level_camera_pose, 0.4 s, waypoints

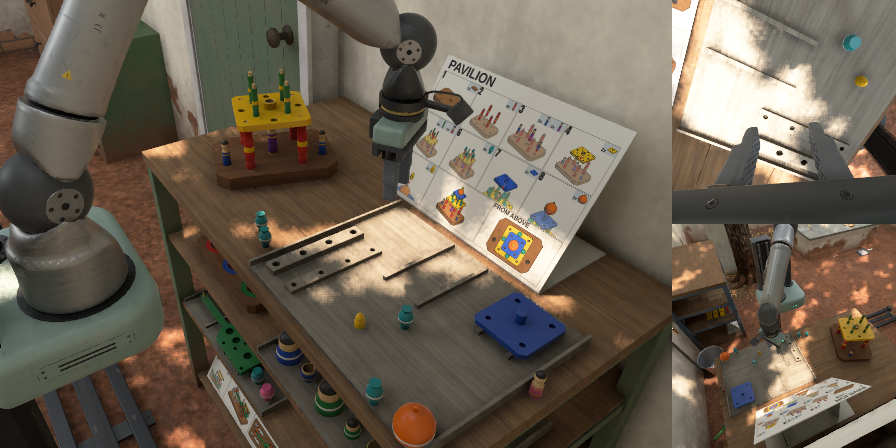R 97 479 766, 0 100 0, -43 0 -90, 44. Base. Camera 1533, 0 59 81, 100 0 0
R524620442500600500457500410044 B500500500

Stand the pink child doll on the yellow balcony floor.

R540624421499600500443500418044
